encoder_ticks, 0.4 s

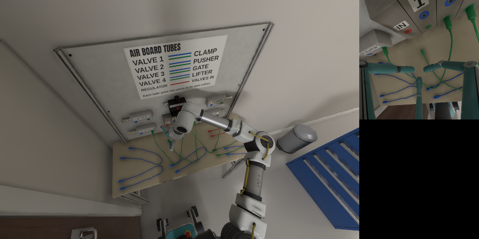R joints 116 44 -85 99 -84 84 17, 607 -78 125, 28 21 -94, -72 -61 -35, 24, tips 0 -18 167, 16 9 167, -16 9 168. Torso joints 205. Base. Head -16 53. Camera 217 -28 866, 57 -17 -80, -28 -96 0
3369,2548,1076,3180,1096,3000,2241,24,0,-18,167,16,9,167,-16,9,168,205,0,0,2048,1861,2654

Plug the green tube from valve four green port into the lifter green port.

3337,2544,1069,3192,972,2885,2392,24,0,-19,167,16,9,167,-16,9,168,205,0,0,2048,1860,2655
